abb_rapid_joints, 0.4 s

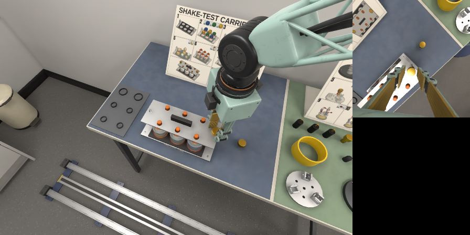R joints 27 33 102 -1 45 116, 702 -349 114, 0 -2 -100, -61 80 -1, 44. Torso joints 59. Base. Camera 713 -27 680, 20 -47 -86, -92 -39 0
MoveAbsJ [27.1,32.8,102.2,-1.0,44.5,116.3], vmax, fine, tool0;
g_MoveTo 44.4;
Set_torso [59.0];
Set_base [0.0,0.0,0.0];

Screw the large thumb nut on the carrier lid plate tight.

MoveAbsJ [27.3,32.7,102.5,-0.6,44.0,87.4], vmax, fine, tool0;
